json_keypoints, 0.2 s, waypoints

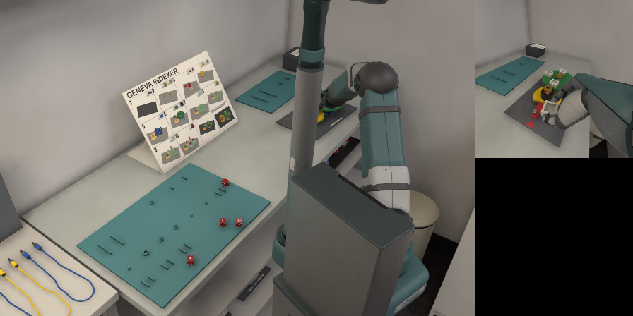R 413 609 106, -20 53 -82, 94 34 0, 14, tips 14 27 124, 15 67 125, 7 45 63. Base. Camera -637 -399 960, 46 65 -60, 82 -58 -1
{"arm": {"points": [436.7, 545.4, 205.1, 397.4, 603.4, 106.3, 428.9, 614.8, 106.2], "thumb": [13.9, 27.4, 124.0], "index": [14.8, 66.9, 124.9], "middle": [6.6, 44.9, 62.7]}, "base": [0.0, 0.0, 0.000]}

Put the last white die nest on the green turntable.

{"arm": {"points": [486.5, 553.9, 202.5, 456.6, 615.9, 103.7, 475.8, 621.7, 103.6], "thumb": [14.9, 42.3, 120.0], "index": [16.7, 53.4, 121.0], "middle": [6.6, 45.0, 62.7]}}
